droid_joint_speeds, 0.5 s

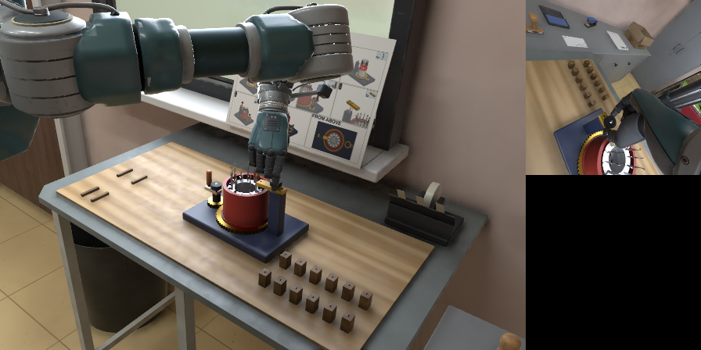R joints 93 43 -116 83 -75 102 17, 475 -267 162, 0 0 -100, -93 -37 0, 14, tips 17 28 124, 15 69 125, 6 45 69, -10 41 62, -22 41 56. Torso joints 811. Base. Camera -298 -619 636, 79 39 -48, 46 -89 4

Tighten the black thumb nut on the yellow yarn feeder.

[0.00, 0.00, 0.00, 0.00, 0.00, 0.00, 0.00, 0.98, -0.029, 0.023, 0.000, 0.029, -0.022, 0.000, 0.000, 0.000, 0.000, 0.000, 0.000, 0.000, 0.000, 0.000, 0.000, 0.000, 0.000, 0.000, 0.000]
